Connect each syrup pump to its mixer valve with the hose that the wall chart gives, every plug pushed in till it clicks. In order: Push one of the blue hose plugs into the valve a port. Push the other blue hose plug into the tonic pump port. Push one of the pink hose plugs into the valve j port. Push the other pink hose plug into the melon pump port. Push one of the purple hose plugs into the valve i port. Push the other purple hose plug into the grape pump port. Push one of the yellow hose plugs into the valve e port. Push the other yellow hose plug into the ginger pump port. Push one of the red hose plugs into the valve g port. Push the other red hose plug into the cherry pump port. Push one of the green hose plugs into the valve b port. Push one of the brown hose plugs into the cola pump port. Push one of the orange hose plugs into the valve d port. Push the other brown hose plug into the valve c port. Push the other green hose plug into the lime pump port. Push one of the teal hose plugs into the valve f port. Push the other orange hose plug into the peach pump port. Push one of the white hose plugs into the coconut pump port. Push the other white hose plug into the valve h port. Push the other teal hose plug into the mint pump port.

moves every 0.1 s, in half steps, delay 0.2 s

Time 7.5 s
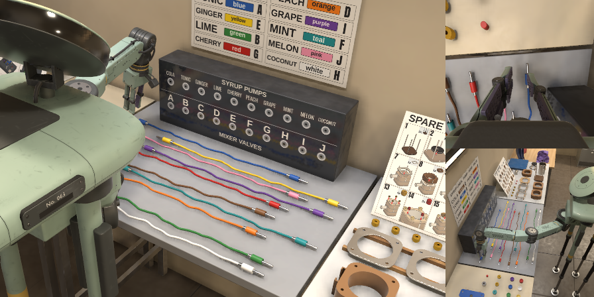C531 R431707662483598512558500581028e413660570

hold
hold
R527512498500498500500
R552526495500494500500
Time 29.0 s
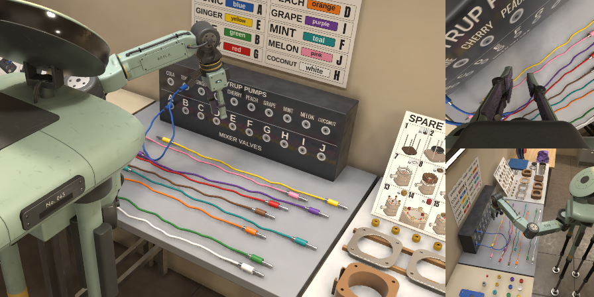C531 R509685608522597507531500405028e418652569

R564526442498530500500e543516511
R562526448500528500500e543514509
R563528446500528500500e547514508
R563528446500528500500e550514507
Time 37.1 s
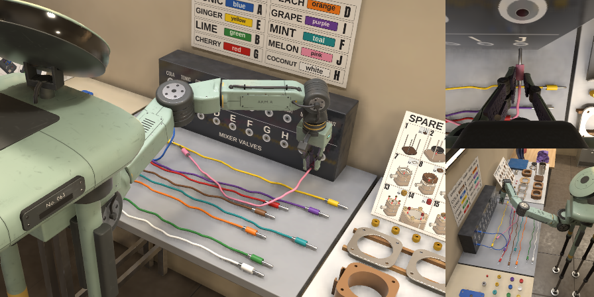C531 R574705577513597521585500448015e476653560

R506500509
R508500512
R506502509
R506500509
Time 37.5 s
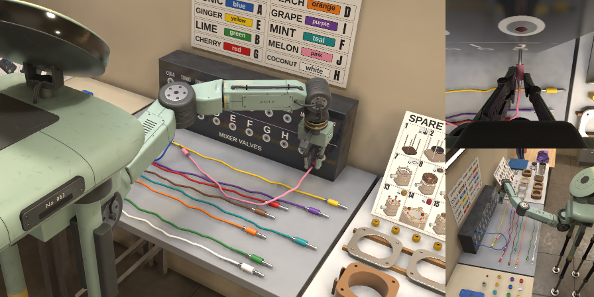C531 R575704580513597521585500448015e478654559

R508500512
R509502514
R509502514
R509502514
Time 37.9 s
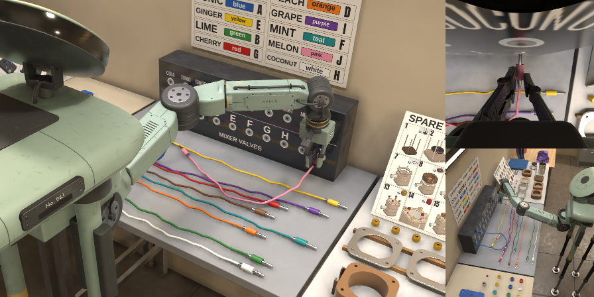C531 R576704581512597520586500448015e480655558

R511502517
R510502519
R512504521
R512504521
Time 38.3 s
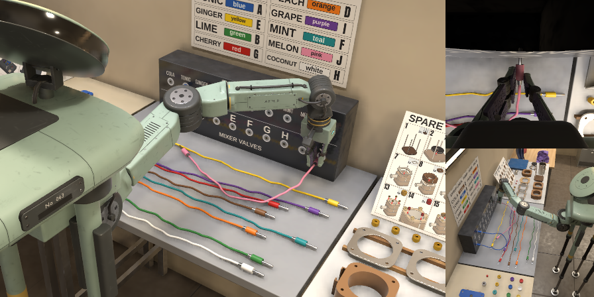C531 R577704582511597520586500448015e481655557

R512504521
R510506519
hold
hold
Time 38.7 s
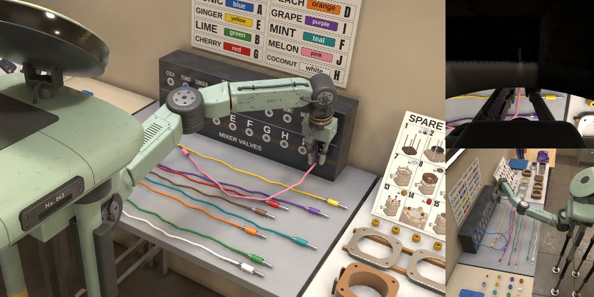C531 R578704584512597520585500448015e483656557

R503504507
R500504502503500497514
R498504500
hold
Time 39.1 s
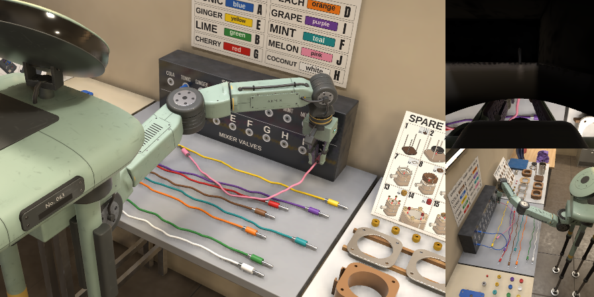C531 R578704585513597521586500448016e482656557

hold
R500496500500500500500
R498472498500498500500e506482493
R493448496500492500500e501468488
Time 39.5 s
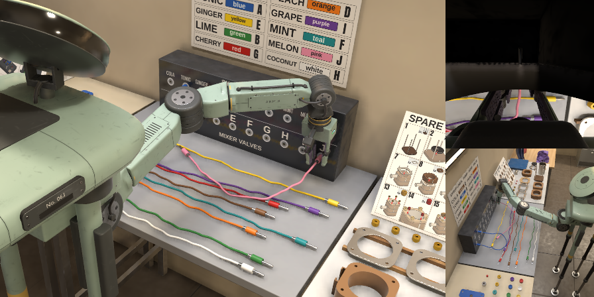C531 R578704585513597521586500448029e481656558

R463448500500480500500e475466503
R431464508498470502500e445468519
R409484515498466502500e424476531
R398500519498466502500e412502540
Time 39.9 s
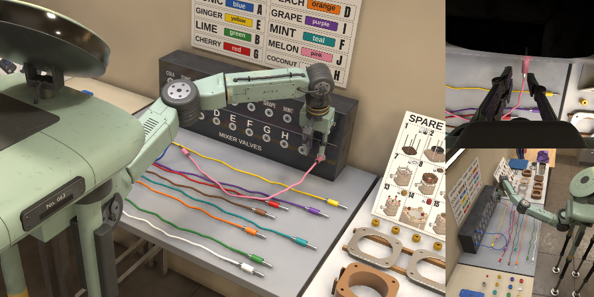C531 R570695585510597522592500460029e476648558

R391508522498466502500
R395510524498468502500
R400510526500468502500
R408512527498470502500e426494513
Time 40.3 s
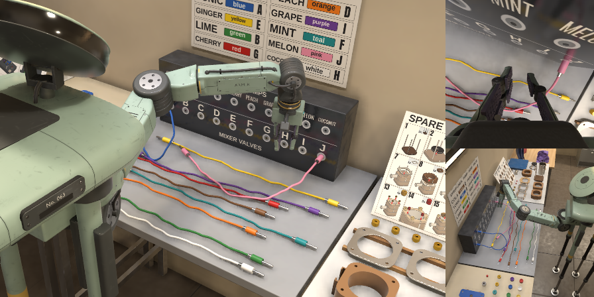C531 R548695590504597523599500484029e456648566

R412514530498472502500e429492507
R414514531498472502500
R415514533498472502500
R420514532498474500500
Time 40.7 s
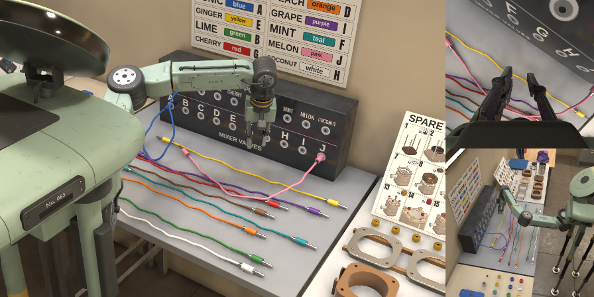C531 R528698596499597523600500506029e440647568

R420516532500472500500e439502499
R420514532500472502500e444496494
R420514532498474502500e444500494
R418514531498474500500e442504494
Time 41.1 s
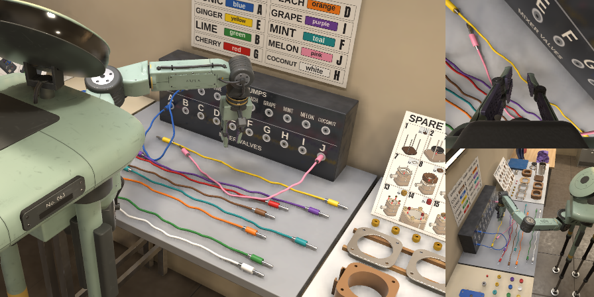C531 R510701603494597522596499527029e426648568

R418514531500472500500e445500490
R420514530500472502500
R420514530498474502500
R424514529498476500500
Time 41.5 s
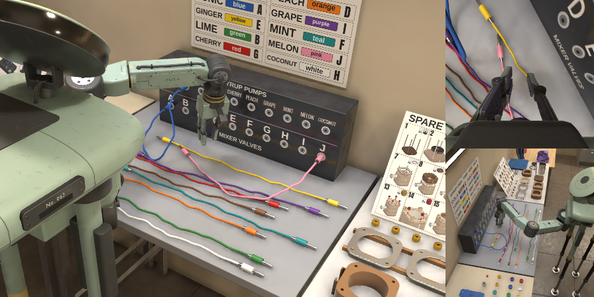C531 R493704610490598520589500546029e414649566

R440512524500480500500e465502490
R462508516500486500500e479496491
R482502508e493498496
hold
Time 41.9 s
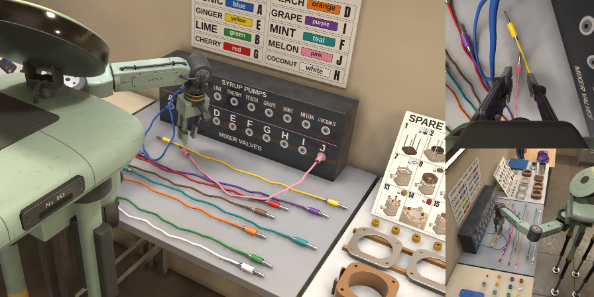C531 R480707615488598517581500559029e406650565

hold
hold
hold
R508520490502510502496
R516540483502518502500
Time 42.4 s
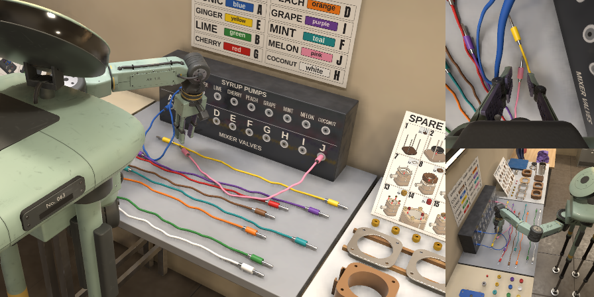C531 R479707615488598517581500559029e405650564

R513546486502514500500
R506542493
R500534498
R500528500
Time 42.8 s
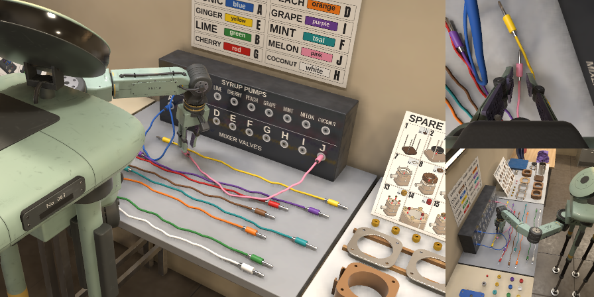C531 R481716613488597519586500552025e405654566

R500522500e500506502
R500516500
R500508500
hold
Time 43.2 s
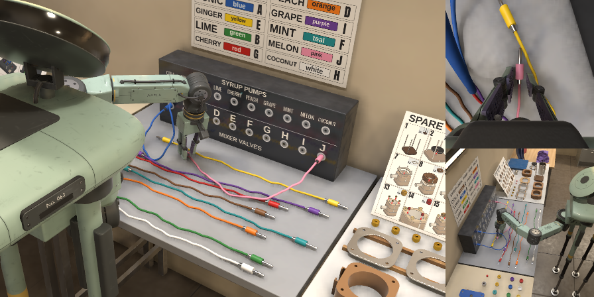C531 R481720613489597519586500552025e405656566

R500502500500502500475
hold
hold
hold
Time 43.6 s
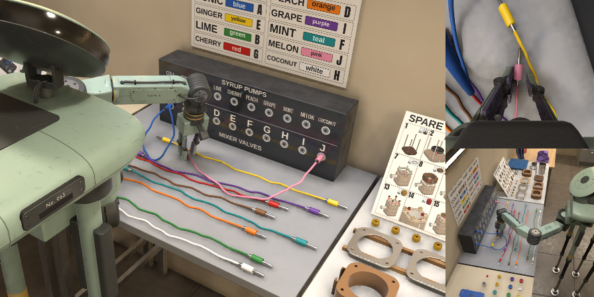C531 R481721612489597519586500551022e405656566

hold
hold
hold
hold
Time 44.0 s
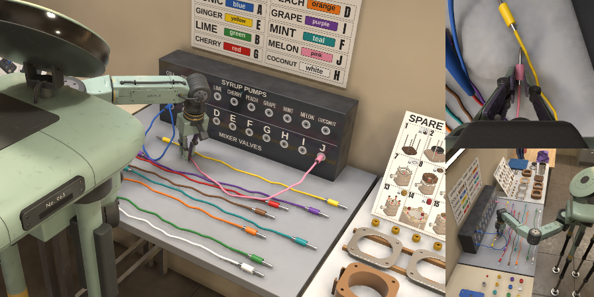C531 R481721612489597519586500551015e405656566

R500474500500502500500
R504444499500508500500
R529428490500518500500e517466496
R558432480500528500500e535464499
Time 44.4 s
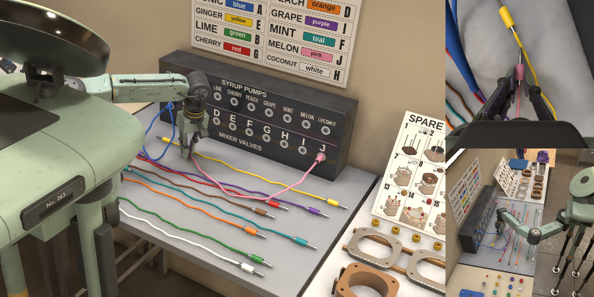C531 R481715612489597520587500548015e404654566

R582442472500534502500e556474508
R593454469500534500500e563484511
R595460467502532500500e565486510
R593460465502532500500e566486506
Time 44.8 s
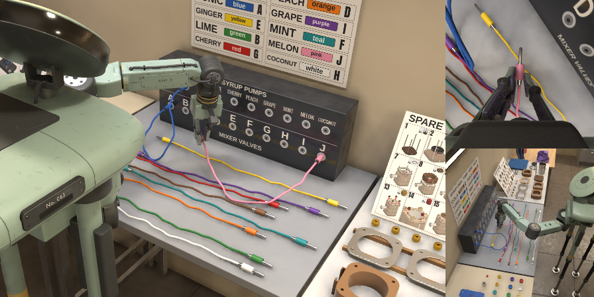C531 R498702607494597522596500527015e415648567

R596458463500532498500e571484503
R598460464500532498500
R596460463502532498500
R596460463502532500500e577488494
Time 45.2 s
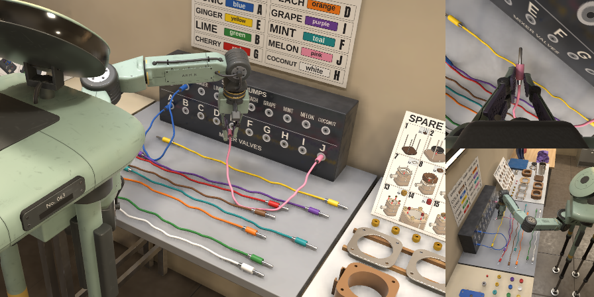C531 R519693599499597523600500503015e431645568

R595458465500532500500e580486489
R597458466500532498500e581490485
R597460466502532498500e582492481
R595460465502532498500e583494477
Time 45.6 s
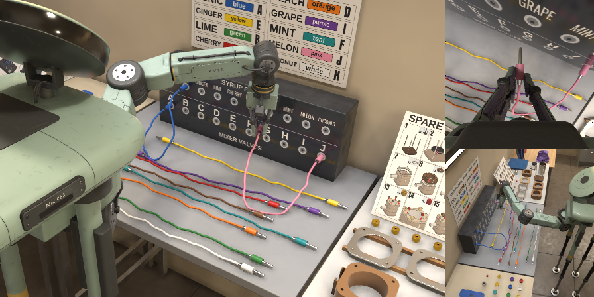C531 R540684591505597523598500478015e449643565

R584474471502532498500e570500480
R575492475500530498500e557506482
R543514489500520498500
R515526499
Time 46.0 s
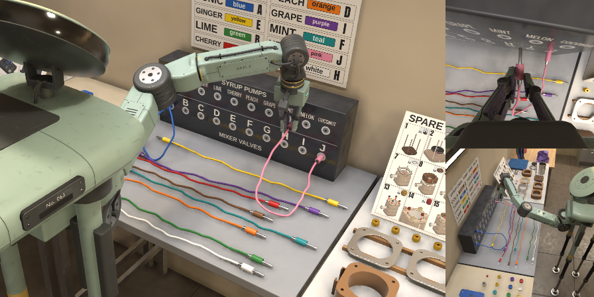C531 R559678584510597521590500456015e466642560

R500520502500502498500
hold
hold
R500500502500500500500
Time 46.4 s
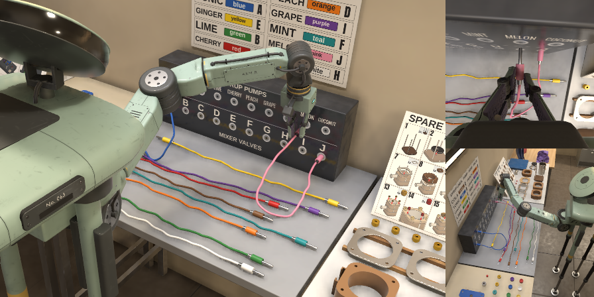C531 R560682584512597522588500452015e466645561

R500500502
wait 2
R500500502
R503500507
R504500509
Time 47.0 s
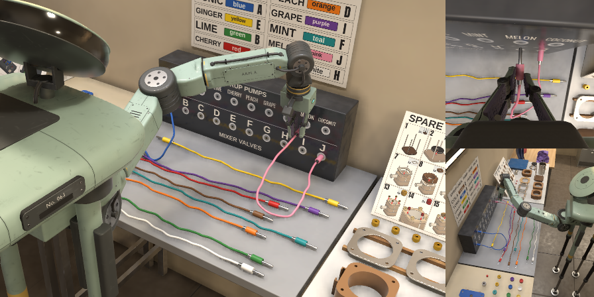C531 R560682584512597522588500452015e466645561

R504500509
R506500509
R506500509
R506502509
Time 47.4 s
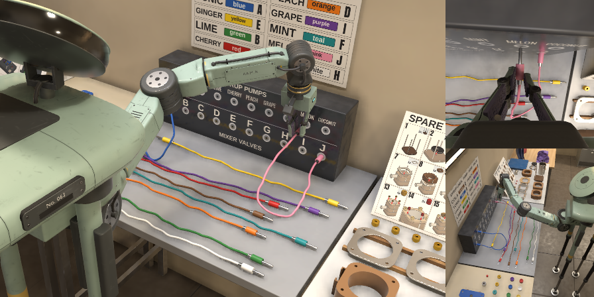C531 R561682586512597521588500452015e467645561

R506502511
R506502511
R504500511
R506502511
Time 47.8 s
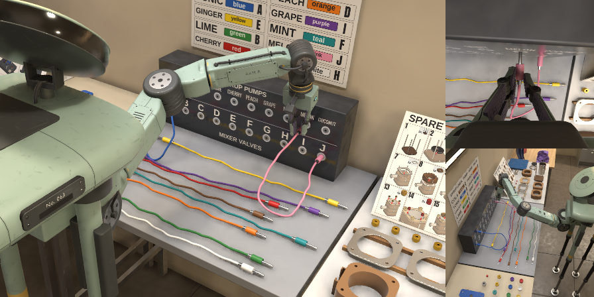C531 R563682588512597521588500452015e469646560

R507502514
R509502516
R509502516
R509502516
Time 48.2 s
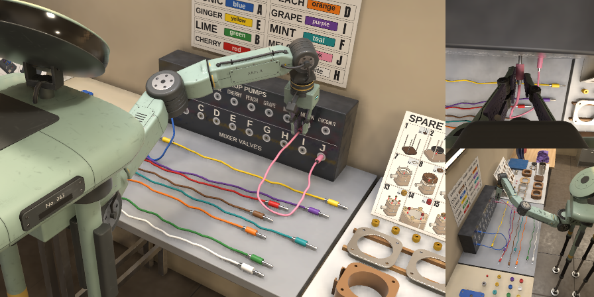C531 R564682589512597521588500452015e471646560

R510504519
R512504521
R512504521
R510504519
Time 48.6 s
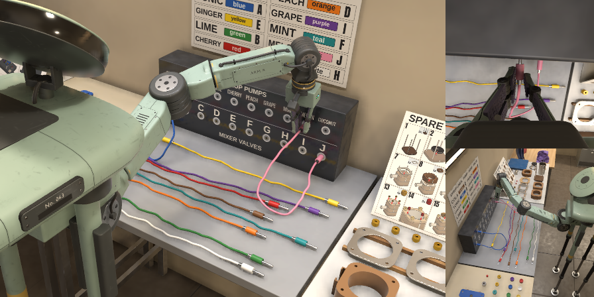C531 R564682591511597520588500452015e474647559

R509504516
hold
hold
hold
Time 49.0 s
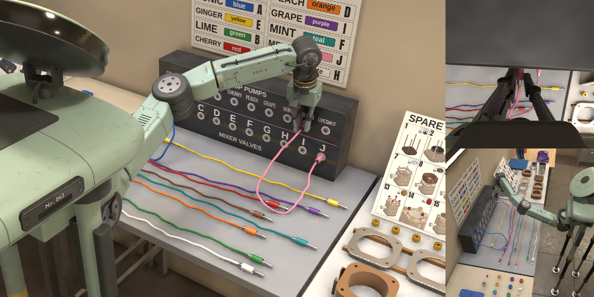C531 R565682592511597520588500452015e475647558

R503504507
R500504502503500497514
R500504500502500498513
R500504500
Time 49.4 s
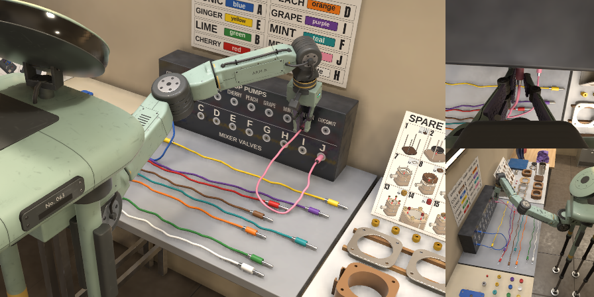C531 R565682592512597521587500452016e473647559

hold
R500494500
R498474498500504500500e500482492
R497454493500512500500
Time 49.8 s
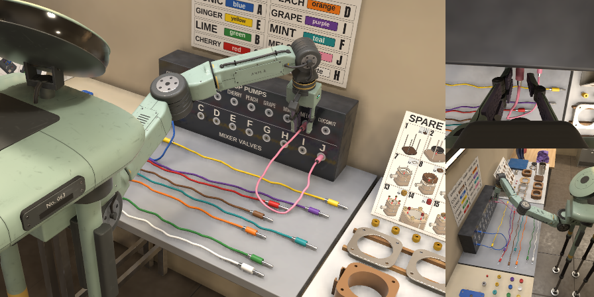C531 R565682592512597521588500452028e473647559

R499452487500524500500
R502462480500534500500
R505478468500536500500
R505488458500538502500
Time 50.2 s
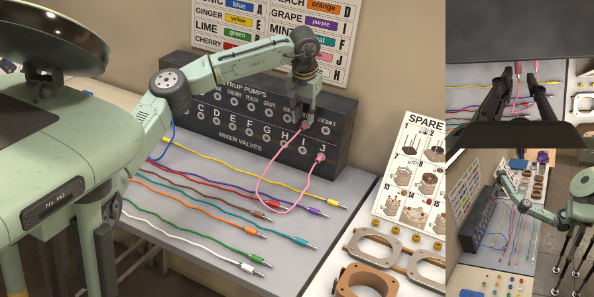C531 R565673590515597519578500438028e473643557

R506496452498538502500
R509502449498536500500e491498504
R509502449500538500500
R509500449500538502500
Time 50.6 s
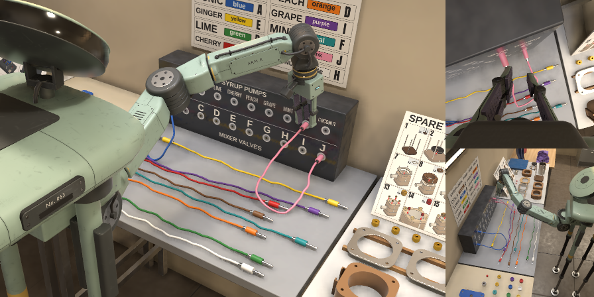C531 R567671579520597514558500418028e470643558

R509502449498538502500
R509504449498536502500
R509502449500536500500
R509502447500538500500e504502499
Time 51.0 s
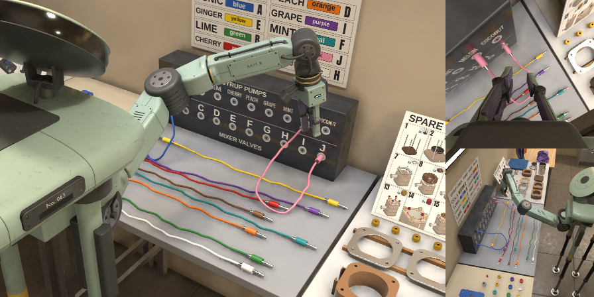C531 R568672568522597507532500405028e471644559

R507502446498538502500
R509502451500536502500
R509506451500538500500
R508508453500540500500
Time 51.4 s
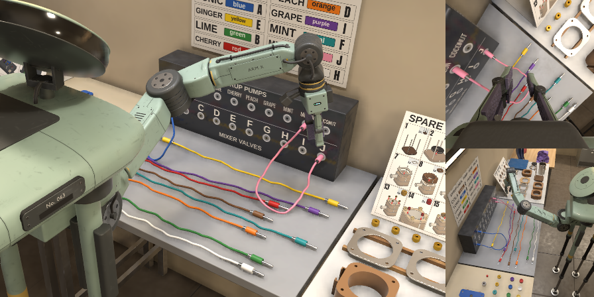C531 R570672557522597501504500400028e472645559

R506514462500538502500
R505522468500538502500e508514502
R502532480498536500500e503518507
R501538488498536500500
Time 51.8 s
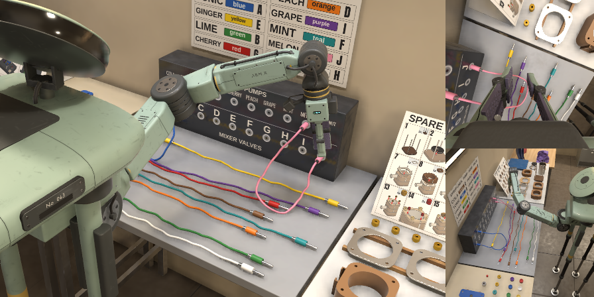C531 R572675548521598495474500403028e475649559

R499546494500536502500
R501548496500536502500
R500546498500526500500
R500536502500512500500
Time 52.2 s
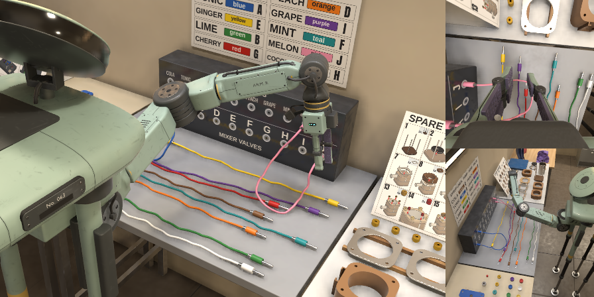C531 R572685546518598488449499414028e476656561

R500520502500504500500
hold
hold
hold
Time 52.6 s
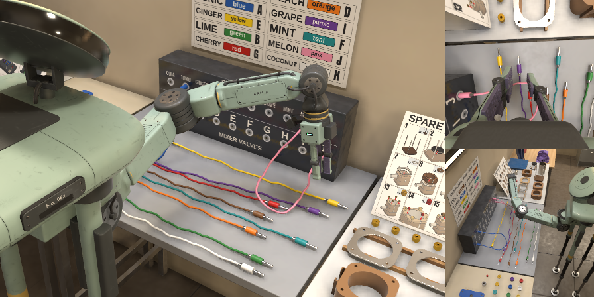C531 R572690546518598487444499417028e476659562

hold
R495522503500496500500e488504508
R490546508500492500500
R490562510500492500500
R490572508500492500500
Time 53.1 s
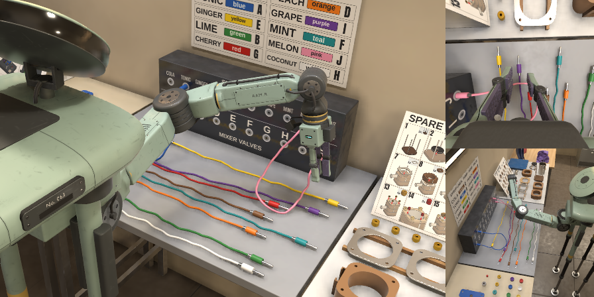C531 R571695547518598488446500416028e473660563

R493572505e485532513
R497566503
R500556500
R500544500
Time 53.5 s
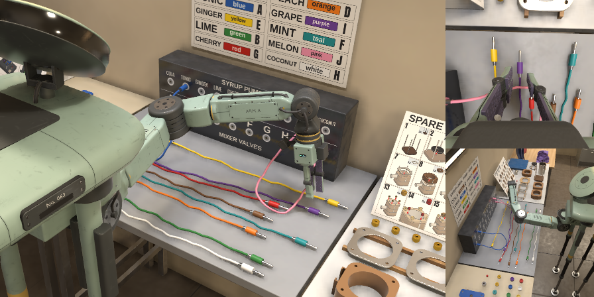C531 R569710548518598489449500414028e470668566

R500536500
R500528500
R500522500
R500516500
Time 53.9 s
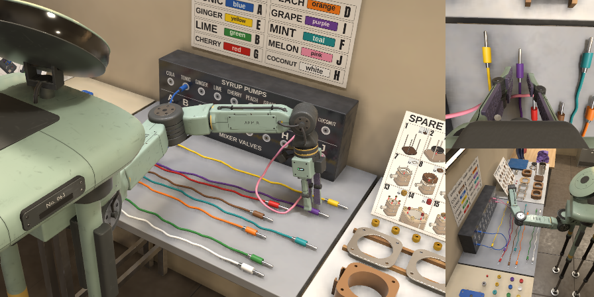C531 R569718548518598489449500414028e470673567

R500510500
hold
hold
R500500500500500500472
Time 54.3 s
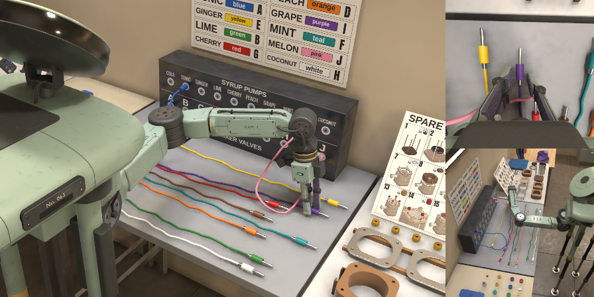C531 R569721548518598489449500414028e470675567

hold
hold
hold
hold
hold
